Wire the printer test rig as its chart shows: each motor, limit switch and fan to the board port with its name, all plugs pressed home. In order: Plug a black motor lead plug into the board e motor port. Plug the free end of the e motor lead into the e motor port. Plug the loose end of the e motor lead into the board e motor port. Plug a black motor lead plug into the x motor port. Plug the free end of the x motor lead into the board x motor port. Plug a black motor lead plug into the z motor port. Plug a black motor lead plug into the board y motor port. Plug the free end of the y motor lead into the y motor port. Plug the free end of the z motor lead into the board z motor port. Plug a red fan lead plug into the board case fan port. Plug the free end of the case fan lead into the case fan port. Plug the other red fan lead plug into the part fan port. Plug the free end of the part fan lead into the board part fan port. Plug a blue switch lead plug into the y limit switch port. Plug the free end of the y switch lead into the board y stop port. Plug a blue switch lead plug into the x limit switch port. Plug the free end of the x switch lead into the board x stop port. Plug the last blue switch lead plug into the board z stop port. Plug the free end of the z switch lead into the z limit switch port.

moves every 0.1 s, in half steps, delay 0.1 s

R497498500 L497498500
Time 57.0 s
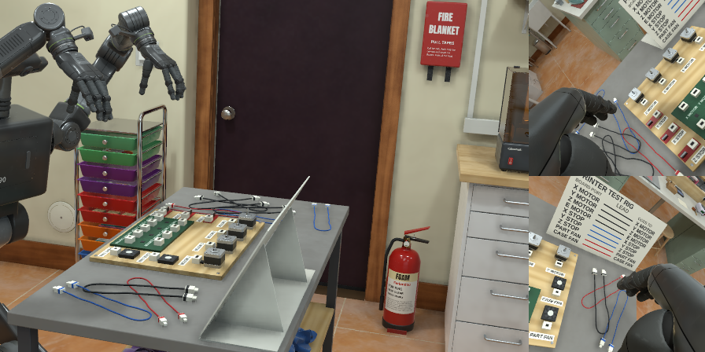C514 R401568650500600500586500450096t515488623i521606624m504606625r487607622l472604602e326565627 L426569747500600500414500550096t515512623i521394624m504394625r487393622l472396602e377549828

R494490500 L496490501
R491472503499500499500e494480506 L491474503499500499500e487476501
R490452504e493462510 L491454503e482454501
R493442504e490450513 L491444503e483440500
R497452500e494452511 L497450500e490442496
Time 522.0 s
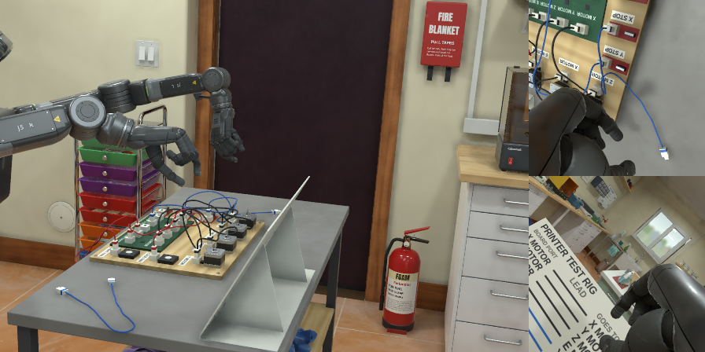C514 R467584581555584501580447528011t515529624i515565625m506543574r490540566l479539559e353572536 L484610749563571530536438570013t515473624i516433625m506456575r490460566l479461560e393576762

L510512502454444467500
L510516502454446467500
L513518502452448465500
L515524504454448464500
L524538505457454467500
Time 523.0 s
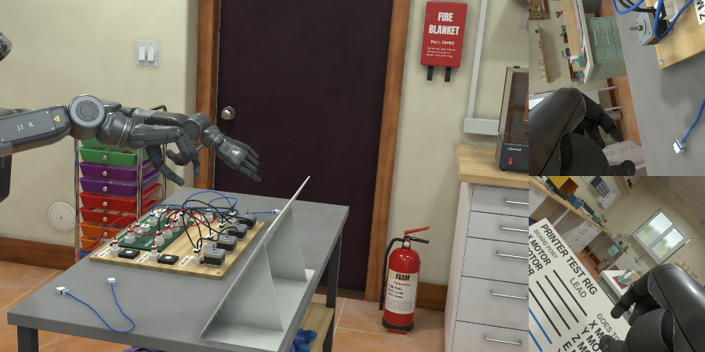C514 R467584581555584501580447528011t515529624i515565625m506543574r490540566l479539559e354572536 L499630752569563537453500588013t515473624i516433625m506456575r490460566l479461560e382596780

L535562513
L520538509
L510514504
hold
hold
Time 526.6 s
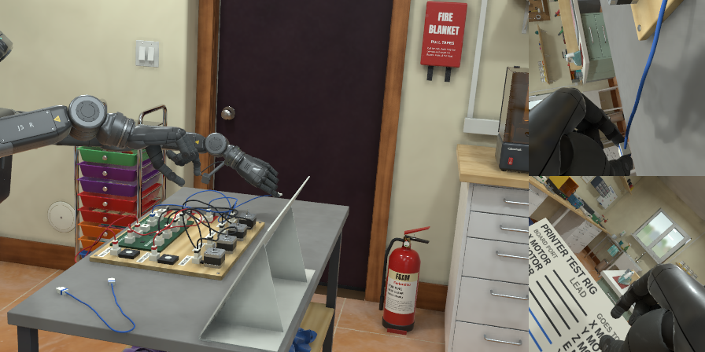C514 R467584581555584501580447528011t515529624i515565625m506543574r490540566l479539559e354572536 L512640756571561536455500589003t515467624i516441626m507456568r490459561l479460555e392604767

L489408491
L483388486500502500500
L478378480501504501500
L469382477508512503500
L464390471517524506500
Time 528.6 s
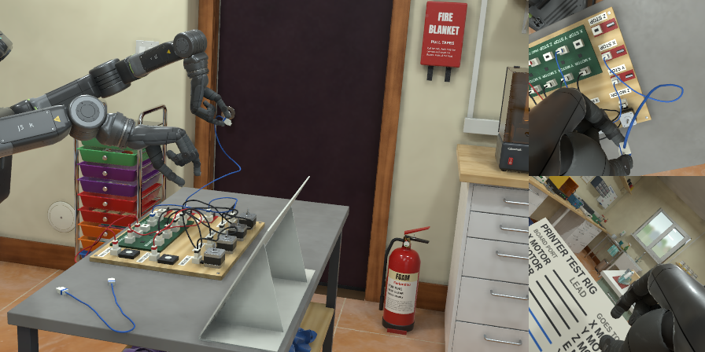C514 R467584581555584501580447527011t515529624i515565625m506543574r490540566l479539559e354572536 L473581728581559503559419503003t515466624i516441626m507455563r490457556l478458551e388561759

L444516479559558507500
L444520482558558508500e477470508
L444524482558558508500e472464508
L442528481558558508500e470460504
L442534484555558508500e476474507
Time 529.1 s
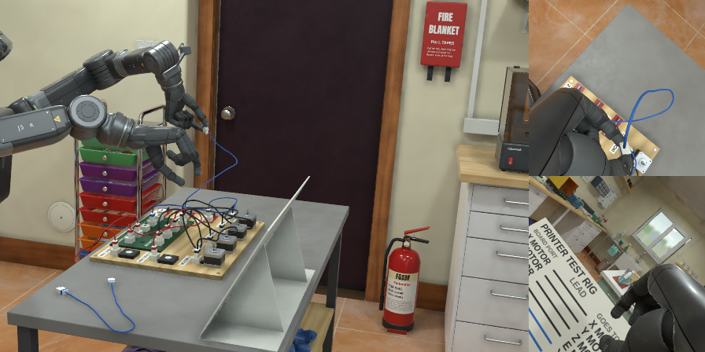C514 R467584581555584501580447527011t515529624i515565625m506543574r490540566l479539559e354572536 L459586722577564495547439436003t515466624i516441626m507455563r490457556l478458551e383555761

L444538485551558509500e480484511
L445548486549558511500e486494514
L446554488547558511500
L446562488544558511500
L448574489535548508500
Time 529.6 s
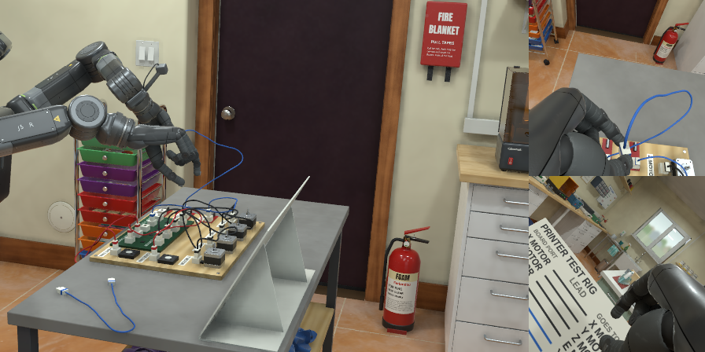C514 R467584581555584501580447527011t515529624i515565625m506543574r490540566l479539559e354572536 L445598717567573489506480402003t515466624i516441626m507455563r490457556l478458551e378551765

L449588491523532506500
L456602492513516504500
L465610495t502492498i501509497m500500499r500500499e537538486
L476608495t502495499i500506498m500501500r500501500e541542482
L484598498t502496499i500505499m500501502r500501502l501501501e540548481
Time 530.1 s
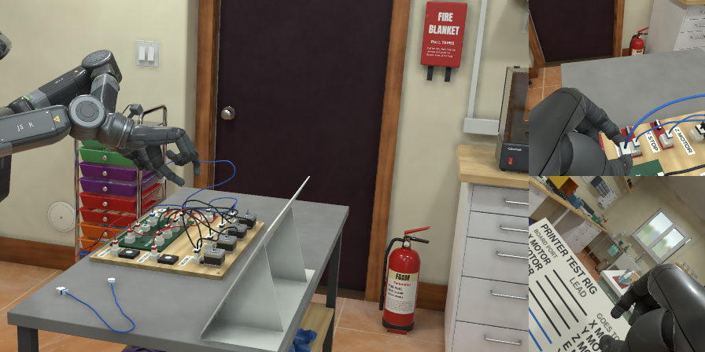C514 R467584581555584501580447527011t515529624i515565625m506543574r490540566l479539559e354572536 L433622714561578487480500402003t515466624i516441626m507455563r490457556l478458551e383558765

L492578500i500504499m500501503r500501503l501501502e533542482
L496552501t500495499m500500503r500501503l501501503e521528488
L496526501
L496510501m500500502
hold
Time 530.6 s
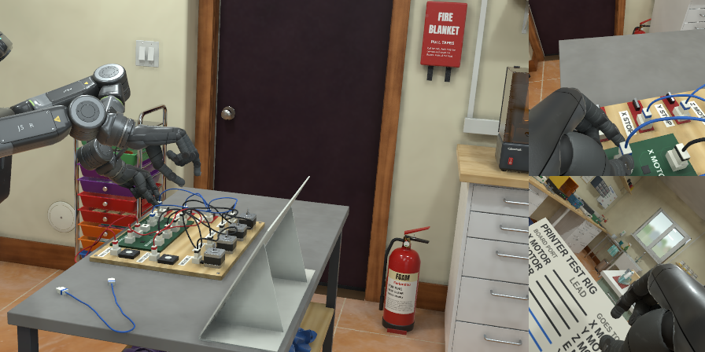C514 R467584581555584501580447527011t515529624i515565625m506543574r490540566l479539559e354572536 L431640714561578487481499402003t516467624i515440626m507456566r490458559l479459554e390566761

hold
hold
hold
L500498503
hold
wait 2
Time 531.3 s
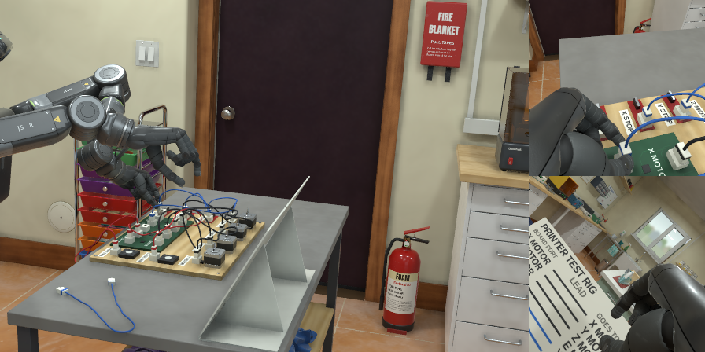C514 R467584581555584501580447527011t515529624i515565625m506543574r490540566l479539559e354572536 L431640714561579487481499402003t516467624i515440626m507456567r490458560l479459554e390567761

L500502503499504499500
L500504503499506499500
L499506504
L497506503
L499506501
L499506501
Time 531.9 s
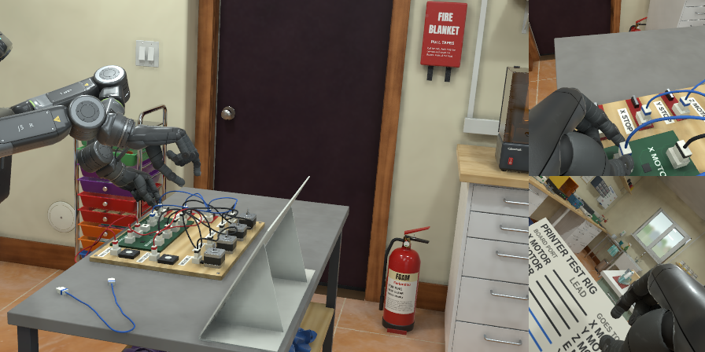C514 R467584581555584501580447527011t515529624i515565625m506543574r490540566l479539559e354572536 L432641714561578486478499402003t516467624i515440626m507456567r490458560l479459554e390568762

L499504501
hold
Lt499495498i501506498
Lt499494498
Lt499493498i501507498m500500499r500500499l500500499
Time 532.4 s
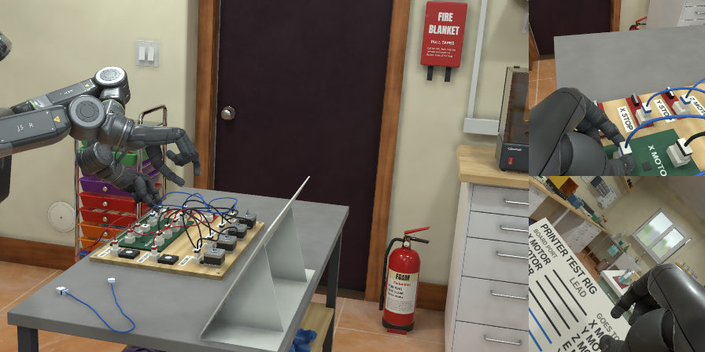C514 R467584581555584501580447527011t515529624i515565625m506543574r490540566l479539559e354572536 L432642714561578485478499402003t516467624i516440626m507456567r490458560l479459554e390568762

L496502501503500494500t500488496i502512496m500500498
L494506500507500487500t501482494i503517494m500500497r500499498l500499498
L494510500507500487500t502480492i504520492r500499498
L496514501t502478492i504522491m500499498r500499498l500499498
L497516503t501477491i503523490m500499498r500499498
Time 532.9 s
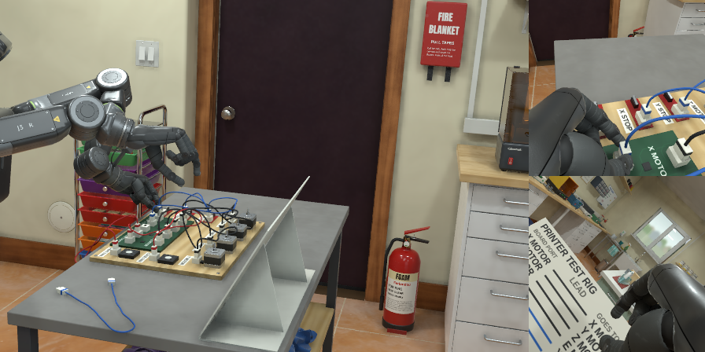C514 R467584581555584501580447527011t515529624i515565625m506543574r490540566l479539559e354572536 L431643714565575488478504402002t516466624i517441626m507456565r490458558l478459552e392569759

L499518504500500500500
L501516504
hold
hold
L500504503
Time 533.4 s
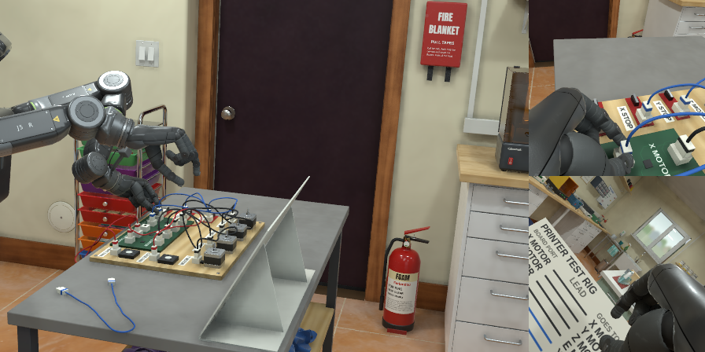C514 R467584581555584501580447527011t515529624i515565625m506543574r490540566l479539559e354572536 L431645714567574488478504403002t517465624i518441626m507455563r490457556l478458551e393571759

L500502503
L500498503
hold
hold
hold
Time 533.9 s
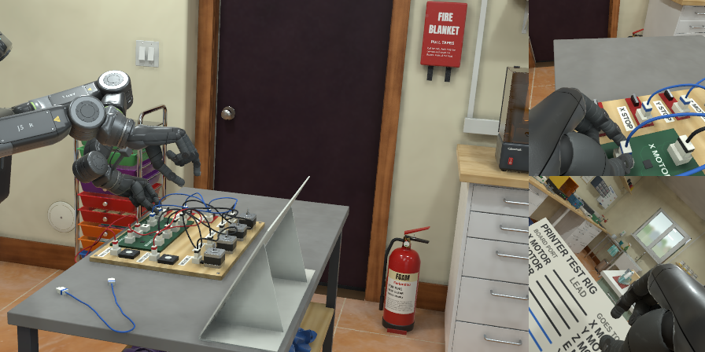C514 R467584581555584501580447528011t515529624i515565625m506543574r490540566l479539559e354572536 L431644714566574488478504403002t516465624i518441626m507455563r490457556l478458551e393571759

L497498503t501488497i501512496
Lt501500500i500501500
L497496503t500501500i500499500
L496494501t500501500i500499500
L487478501t500501499i500498499
L476454501t500502500i500498500
L462416501t499506500i499493499m500501504r500502503l501502502e467442515
L453388501503504506500i498494500m500501506r500501503l500501503
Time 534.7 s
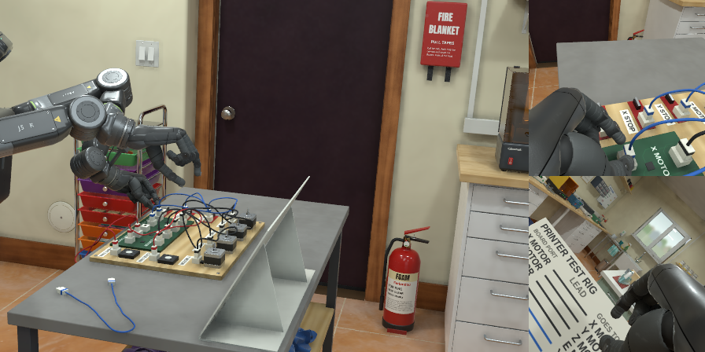C514 R467584581555584501580447527011t515529624i515565625m506543574r490540566l479539559e354572536 L429640714566574489478504402006t516468624i517438626m507455563r490457556l478458551e391568760

L465382504515512524500r500502507l501502506
L483394505528524543500m499500506r500500504
L501408510533540549500m499500502r500501503l500500502
L514420517535552542500m500500502r500500502l500500502
L524434527532562527500m500500502
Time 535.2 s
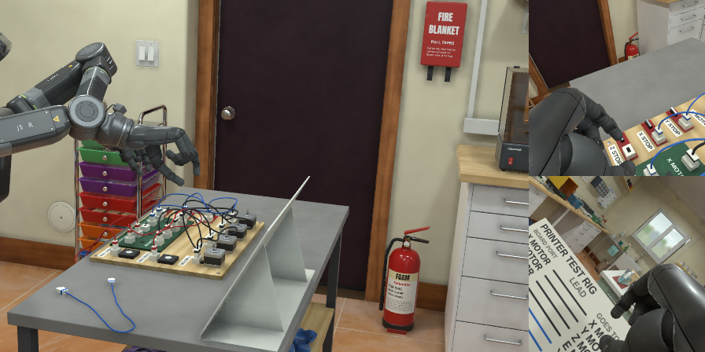C514 R467584581555584501580447527011t515529624i515565625m506543574r490540566l479539559e354572536 L422615715545589492461512409014t516473624i516432626m506456571r490459562l479460557e376551767

L533442537531568517500r500500502l501501503
L544452552530570505500m500500502r500500502e431534578
L554458565526566495500m500500502e428550581
L564466577521556485500r500501501e434566575
L571470585517544480500e444568563
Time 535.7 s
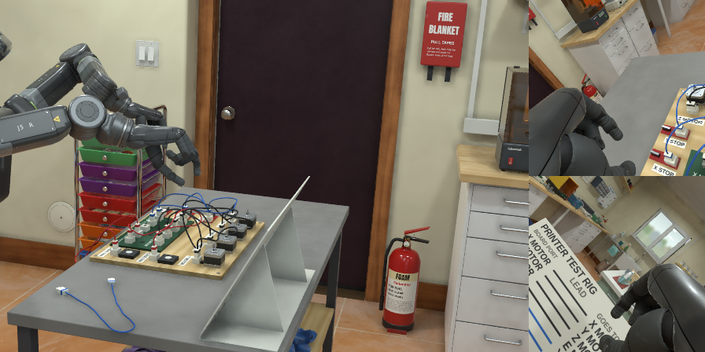C514 R467584581555584501580447528011t515529624i515565625m506543574r490540566l479539559e354572536 L431601725530595497418524449014t515473624i516432626m506456573r490459565l479461560e360556784

L561476572512524486500
L543480550504510493500
L521488524
L507494510
hold
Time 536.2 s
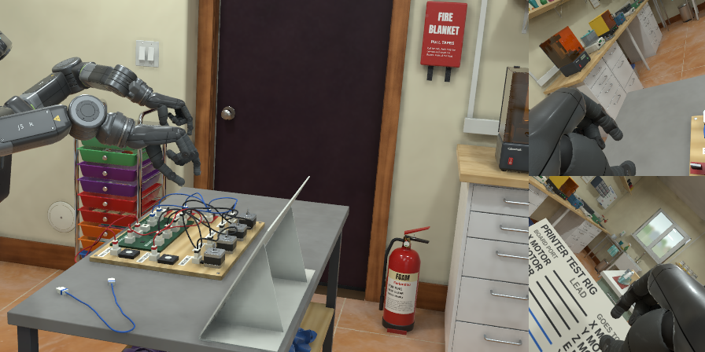C514 R467584581555584501580447528011t515529624i515565625m506543574r490540566l479539559e354572536 L445595740538593498412535469014t515473624i516432626m506456574r490460566l479461560e352566793

hold
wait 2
L499500499
hold
hold
L497498500
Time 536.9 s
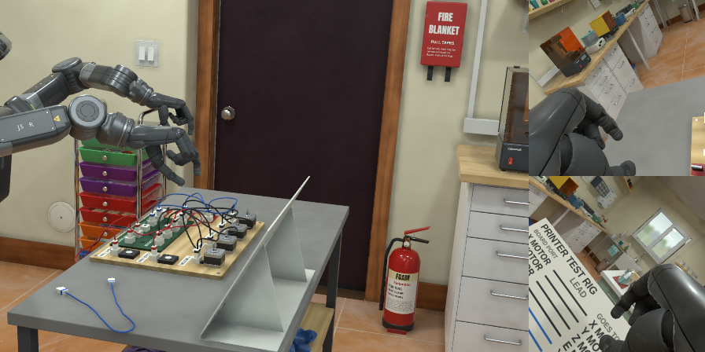C514 R467584581555584501580447528011t515529624i515565625m506543574r490540566l479539559e354572536 L445595740538592498412536469014t515473624i516432626m506456574r490460566l479461560e352566793

hold
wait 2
B497496497
B491488493
B485478487
B479469482
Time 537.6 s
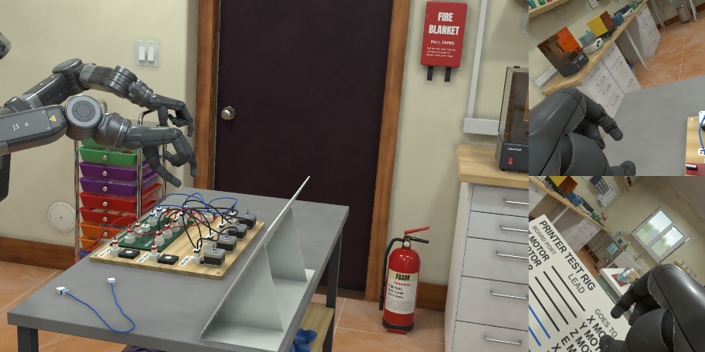C514 R464584578554584500581448527011t515529624i515565625m506543574r490540566l479539559e351572534 L444596737538593497411535470014t515473624i516432626m506456574r490460566l479461560e351566791

B473462477
B468456473
B464450470
B461446468
B460445467
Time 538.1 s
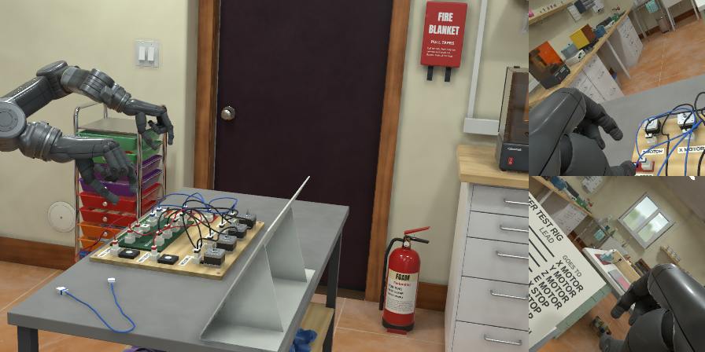C514 R439584541555584495583447519011t515529624i515565625m506543574r490540566l479539559e325572511 L434595701538592493409535479014t515473624i516432626m506456574r490460566l479461560e348566767

B459444465
B459444465
B461446467
B463449469
B466454472
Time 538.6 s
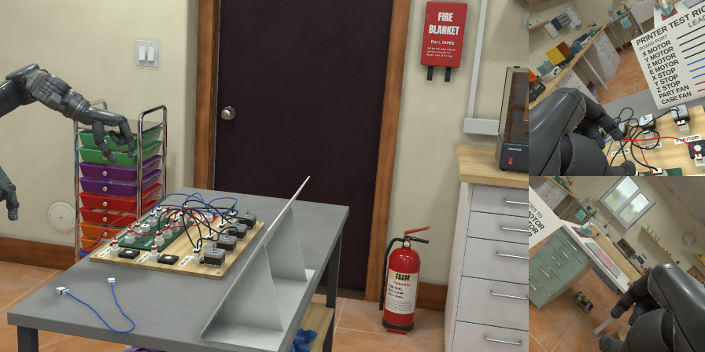C514 R402584498554584489584447509011t515529624i515565625m506543574r490540566l479539559e285572482 L416595657537592489407536490014t515473624i516432626m506456574r490460566l479461560e339566734

B472461476
B477468481
B483475485
B489484490
hold
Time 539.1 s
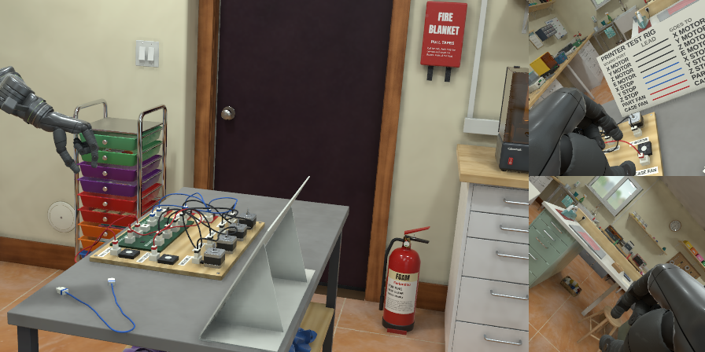C514 R376584474553583485585447502011t515529624i515565625m506543574r490540566l479539559e257572466 L402595632536592487407536497014t515473624i516432626m506456574r490460566l479461560e330566712

hold
hold
hold
hold
hold
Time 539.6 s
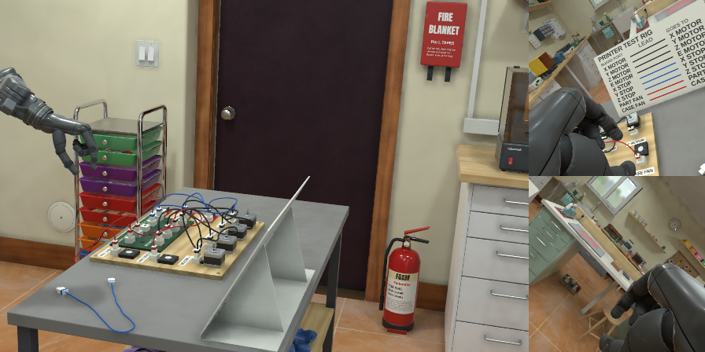C514 R376584474552584484585447502011t515529624i515565625m506543574r490540566l479539559e254572465 L403596632536592486407535497014t515473624i516432626m506456574r490460566l479461560e330566710

hold
hold
hold
L510508487508496506500t500499500i500503499
L525520468518492510500t500494499i500507498m500500498r500500498l500499498
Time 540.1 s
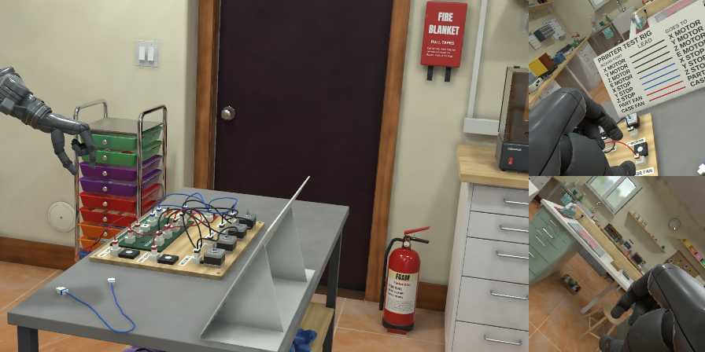C514 R376584473553584485585447502011t515529624i515565625m506543574r490540566l479539559e254572465 L402595631536593487407535497014t515473624i516432626m506456574r490460566l479461560e330566710

L546530441535486519500t500499500i500502500m500500501r499500500l500499500
L562538423546480525500t500496499i500504499m500500499r500500499l500500499
L568548412555478528500t499503501i499497501m500500501r500500501l500500501
L565562418558478528500m500500501
L553580434556478526500l500500501
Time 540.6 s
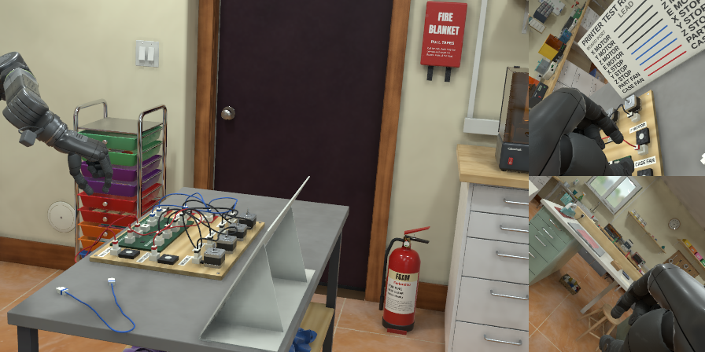C514 R376584473552584484585447502011t515529624i515565625m506543574r490540566l479539559e254572465 L415605616516596525402518493010t515471624i515436625m506457573r490460565l479461559e347553679

L543596447555478525500
L533608460549482522500i500499500e544602338
L526614469546484519500e532634360
L519612482541486519500
L513598487535488513500e495628385
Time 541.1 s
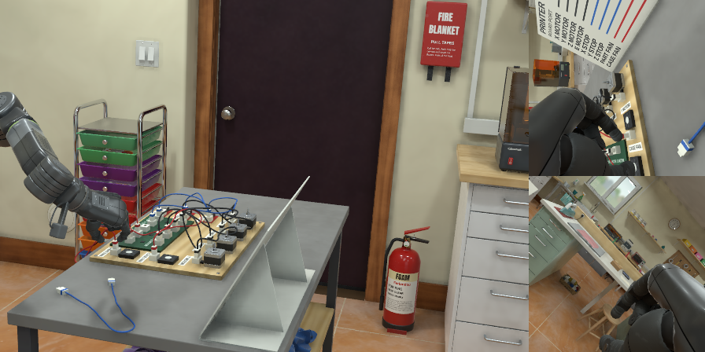C514 R376584473553584485585447502011t515529624i515565625m506543574r490540566l479539559e254572465 L424631605490576564402503480013t515473625i515433625m506457575r490460566l479461560e359572635

L507574493527490510500e480614408
L501552499518494507500e480594430
L500528503511496503500
L499512504
hold
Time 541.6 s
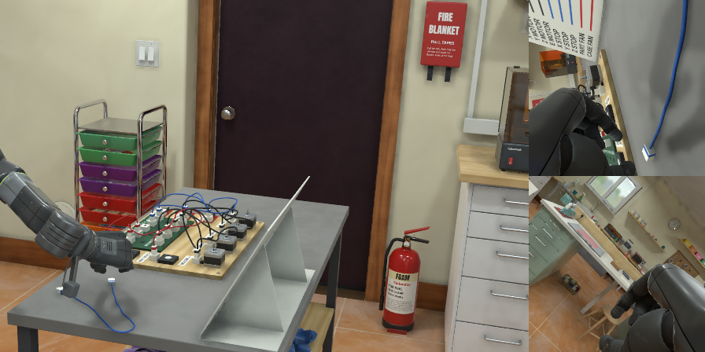C514 R375584473553584485585447502011t515529624i515565625m506543574r490540566l479539559e254572465 L425645604479562576404500474013t515473625i515433625m506457575r490460566l479461560e355597614

hold
L499498504
L498500507
L494510514
L491520522e516510531
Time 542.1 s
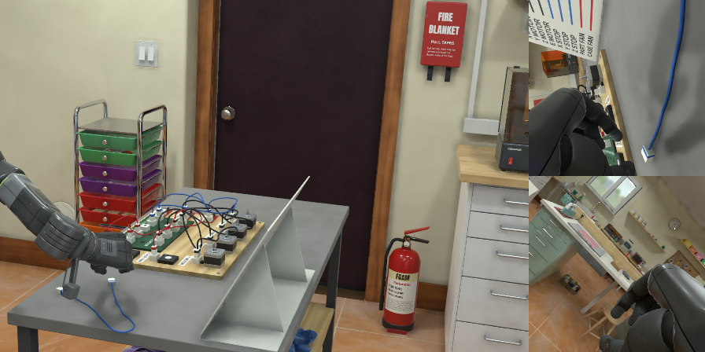C514 R375584473553584485585447502011t515529624i515565625m506543574r490540566l479539559e254572465 L425646604480562576403500474013t515473625i515433625m506457575r490460566l479461560e355597614

L493530527e515520536
L494534525
L495528518501500501500
L496520510
hold
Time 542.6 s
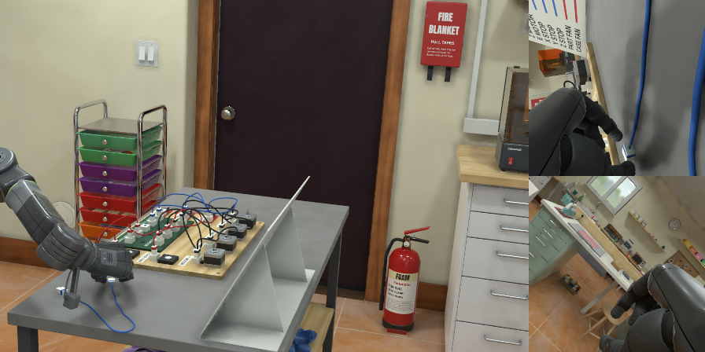C514 R376584473553584485585447502011t515529624i515565625m506543574r490540566l479539559e254572465 L424653609479561576403500474013t515473625i515433625m506457575r490460566l479461560e358600622

hold
Lt501498500
Lt501494500i501505500
L497500503
Lt501494500
L499502501t500495500i500506500
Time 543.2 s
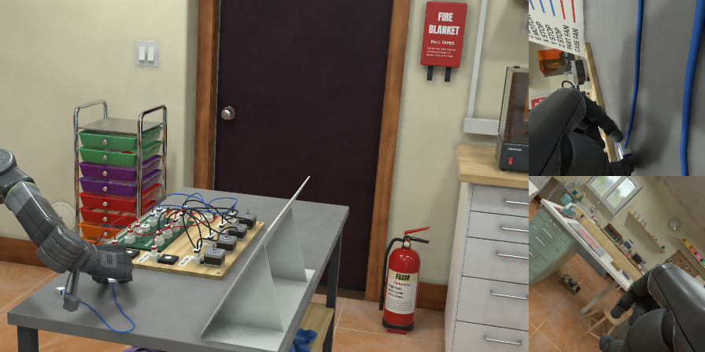C514 R375584473553584485585447502011t515529624i515565625m506543574r490540566l479539559e254572465 L424654609479561576403500474008t515469625i515435626m506457575r490460566l479461560e358601621

Lt500495500i500506500
Lt501494500i501507500
L497494503t500494499i501509499
L497484503t501496498i502508497m500500499l500500499
L499464504t501492497i502511496m500500497r500499498l500500498
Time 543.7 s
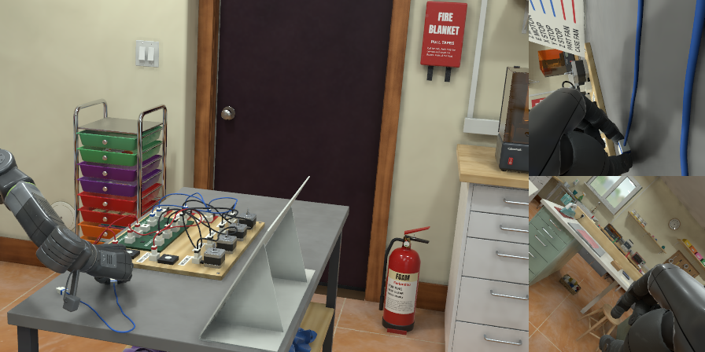C514 R376584473553584485585447502011t515529624i515565625m506543574r490540566l479539559e254572465 L424653609479561576403500474002t515465625i515438627m506457575r490460566l479461560e358601621

L499442504i501509497r500500497l501500497
L499438504t501493498i500505499m500500497
L497448503m500500497r500500497l501500498
L497468503m500500497l500500498
Li501506498m500500497r500499498l500499498
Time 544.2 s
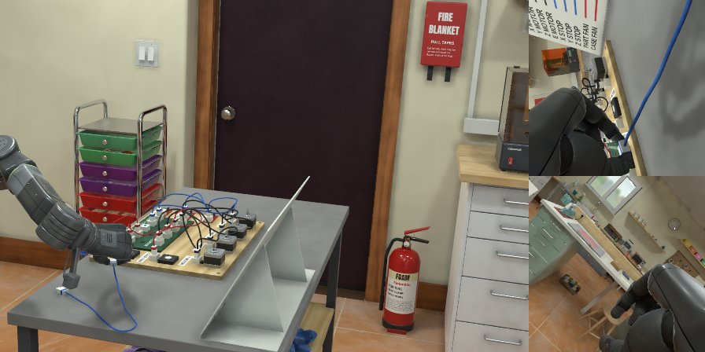C514 R375584473553584485585447502011t515529624i515565625m506543574r490540566l479539559e254572465 L424641609479561576403500474002t515465625i515439626m507456570r490460562l479461556e359594624

hold
L499498501
hold
hold
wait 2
L499498504
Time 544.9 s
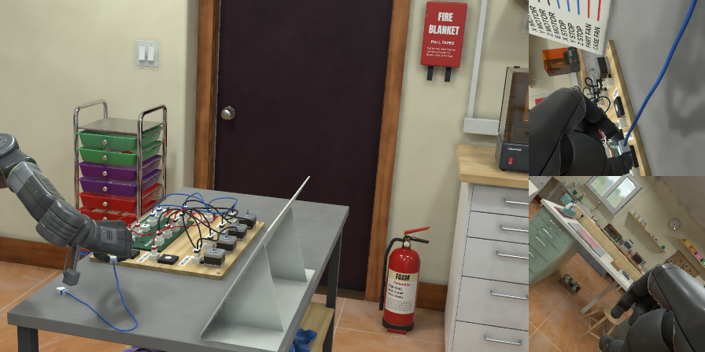C514 R376584473553584485585447502011t515529624i515565625m506543574r490540566l479539559e254572465 L424641609479561576403500474002t515465624i515439626m507456568r490459561l479460555e359593624

hold
L499496504
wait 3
L499478504
L500454511499500499500e505480514
L501420524492498491500e511456543
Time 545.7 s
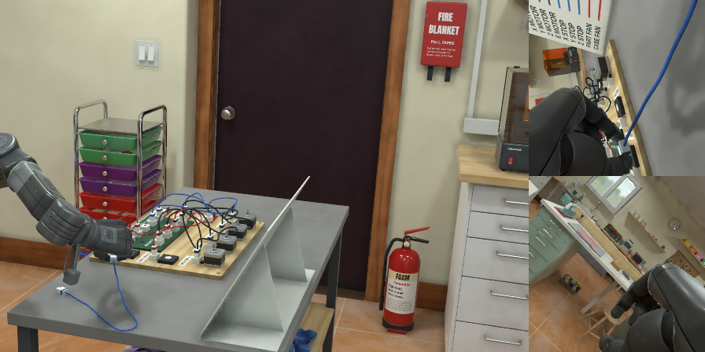C514 R376584473553584485585447502011t515529624i515565625m506543574r490540566l479539559e254572465 L424639609479561576403500474002t515465624i515439626m507456568r490459561l479460555e359592624

L502402542485496484500
L503396567475490471500
L503418586467486463500e504436625
L503438600463482456500t501493498i501508498m500500499r499499499l500500499e492444638
L503456606458478454500t501492498m500500498r499499498e485466640
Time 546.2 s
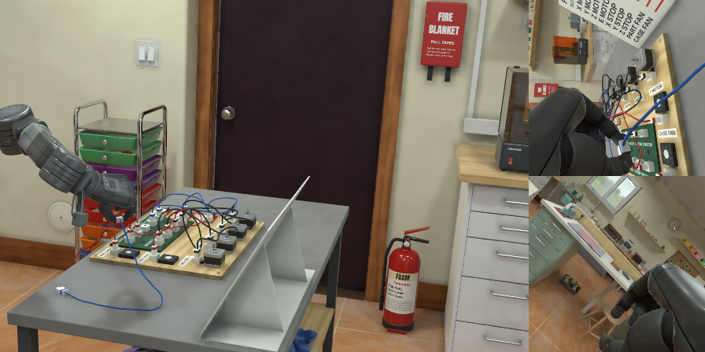C514 R375584473553584485585447502011t515529624i515565625m506543574r490540566l479539559e254572465 L426618621488576564406513468002t515465624i515439626m507456568r490459561l479460555e362577646

L500472606458472454500t501491497i501510497m500500497l500499498e477490631
L498480607457468453500i501508498r500499498e471500623
L497488606458464454500t501494498i501506498m500500499e467512613
L495492607457462455500m500500501r501500500l501501500
L493498605457462458500r500501501l500501501
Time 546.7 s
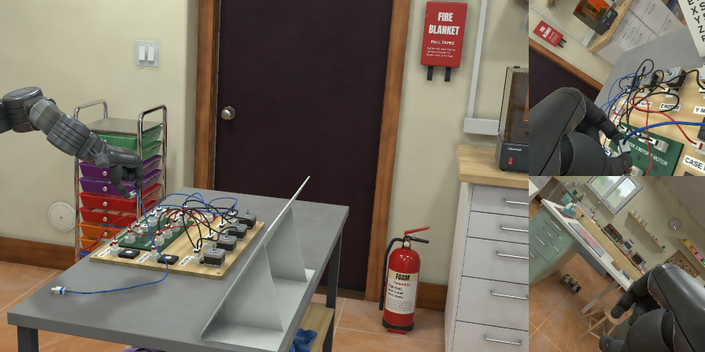C514 R376584473553584485585447502011t515529624i515565625m506543574r490540566l479539559e254572465 L427612646513594532428531438002t515464624i515439626m507456565r490458558l478459553e355573679

L491504606454460458500m500500502
L490508605451460458500l500500501
L490512602451464458500r500500501
L490520599450468457500
L489536592450474460500
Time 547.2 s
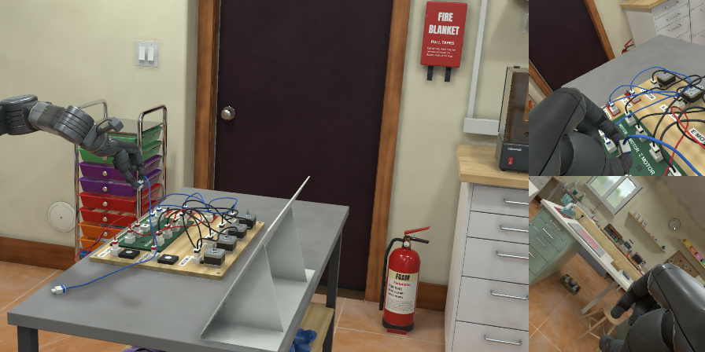C514 R376584473553584485585447502011t515529624i515565625m506543574r490540566l479539559e254572465 L426613671542591502464519409002t515465624i515439626m507456567r490459559l478460554e343582704

L492562580465484473500
L493584565483492486500
L496596542
L497590523499500499500
L498566507
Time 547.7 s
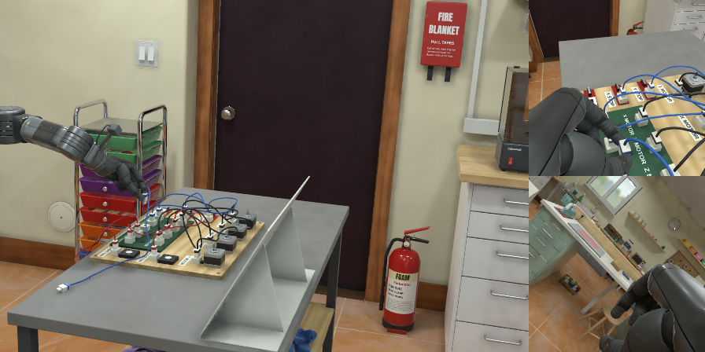C514 R375584474553584485585447502011t515529624i515565625m506543574r490540566l479539559e254572465 L426630689561579487479501402002t515465624i515439626m507456567r490459560l478460554e329592718

L497542503
L497516500
hold
L497498500
hold
hold
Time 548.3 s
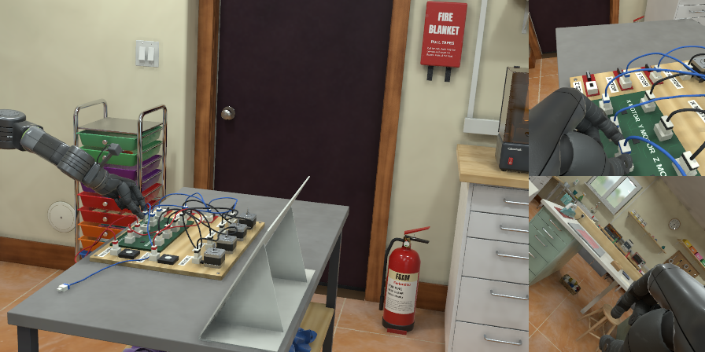C514 R376584473553584485585447502011t515529624i515565625m506543574r490540566l479539559e254572465 L426640690561578487479500402002t515465624i515439626m507456567r490459560l478460554e328594718

hold
hold
L500496497
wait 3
L500502500500498500500
L501506499
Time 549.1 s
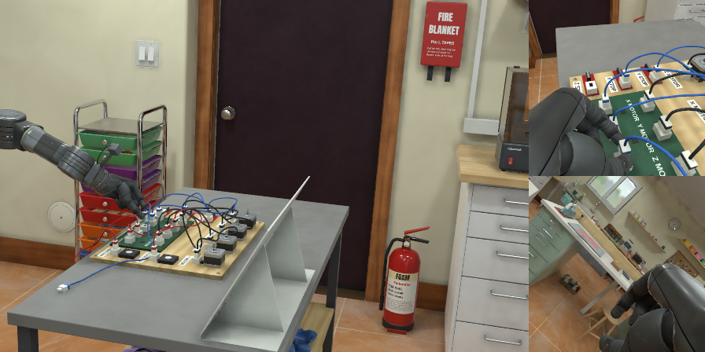C514 R376584473553584485585447502011t515529624i515565625m506543574r490540566l479539559e254572465 L426640690561579487479500402002t515465624i515439626m507456567r490459560l478460554e329594718

L501508499500498500500
L499506499
L499506499
L499508499e501494499
hold
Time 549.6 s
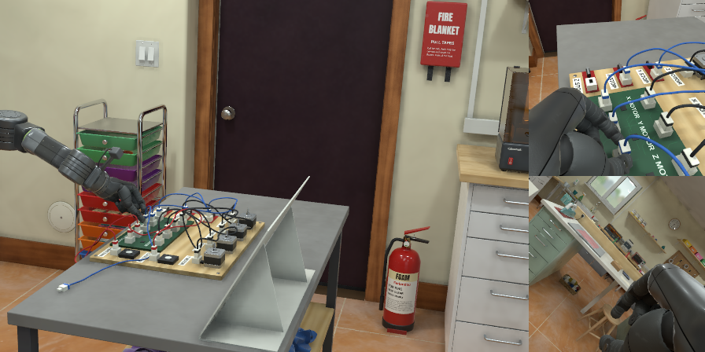C514 R376584473553584485585447502011t515529624i515565625m506543574r490540566l479539559e254572465 L426642690561579488480500402002t515465624i515439626m507456567r490459560l478460554e330595717

hold
hold
hold
Lt500493498i501507498
L499502501499500496500t501489497i502512497r500500499
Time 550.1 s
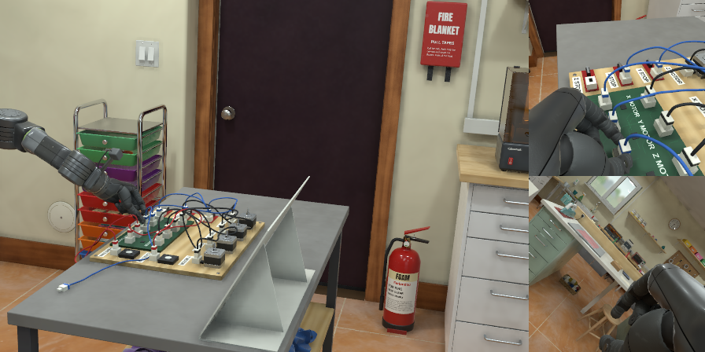C514 R375584473553584485585447502011t515529624i515565625m506543574r490540566l479539559e254572465 L426643690561579488480500402002t515465624i515439626m507456567r490459560l478460554e330594717

L497504503497502491500t501483494i503518494m500500499l500500499
L496508501497502491500t502477491i504523491m500500497r500499498l500499498
L497512500t502476490i504525489r500499498
L500514500499500499500m500500497r500499498l500499498
L500518500m500499498r500499498
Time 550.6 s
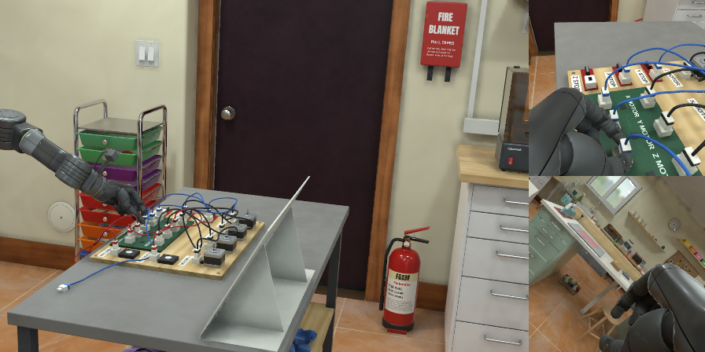C514 R375584473553584485585447502011t515529624i515565625m506543574r490540566l479539559e254571465 L426644690565575486479500402000t515463624i517440626m507456565r490458558l478459553e328595718

L500518500
hold
hold
L503512500
L503508500
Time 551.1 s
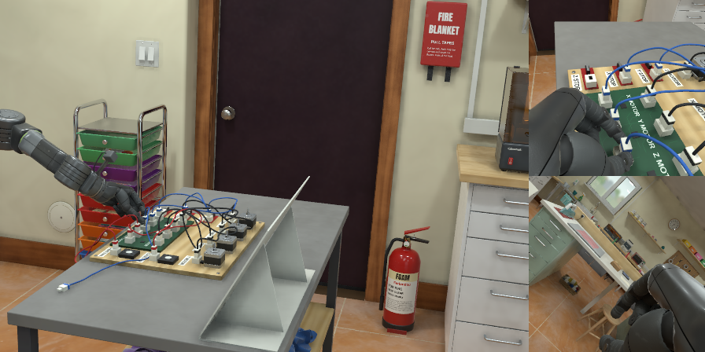C514 R375584473553584485585447502011t515529624i515565625m506543574r490540566l479539559e254571465 L426644690565574486479500402001t517463624i519440626m507455563r490457556l478458551e328595718

L503506500
L503506500
hold
Lt502477490
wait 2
L500506500496492499500
